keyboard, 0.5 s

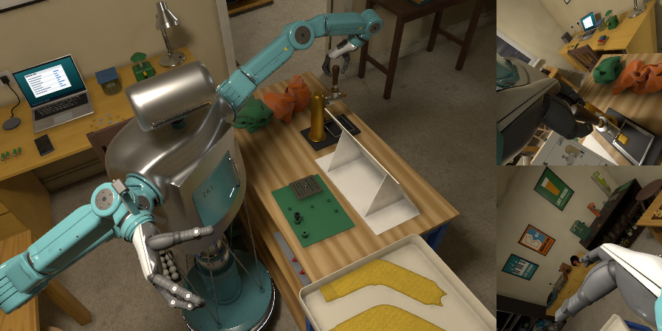R -145 581 317, 99 0 -16, -15 29 -94, 96, tips 15 -12 123, 21 106 124, 4 106 125. L 241 899 1287, 0 100 0, 100 0 6, 35, tips 15 -22 124, 23 -72 126, 6 -72 125. Base. Camera 1223, -8 73 68, 99 11 0

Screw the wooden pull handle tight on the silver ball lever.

L> q3 x1 thumb 0 -1 0 index 0 2 0
